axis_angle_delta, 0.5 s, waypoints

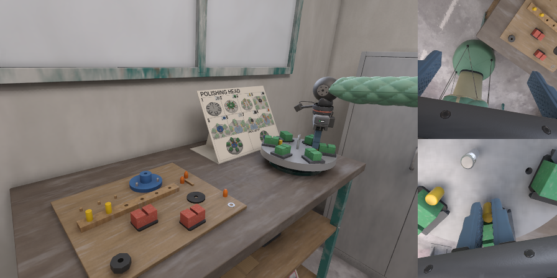R 285 -871 94, 0 0 -100, 11 -99 0, 13. L 638 -24 532, 0 0 -100, 0 -100 0, 110. Camera 272 71 401, 42 -84 -33, -89 -46 4

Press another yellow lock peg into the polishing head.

right position: 0.0 0.0 -0.7; rotation: 0.28 -0.95 0.15 0.2; gripper: 0.7
left position: 0.0 0.0 0.0
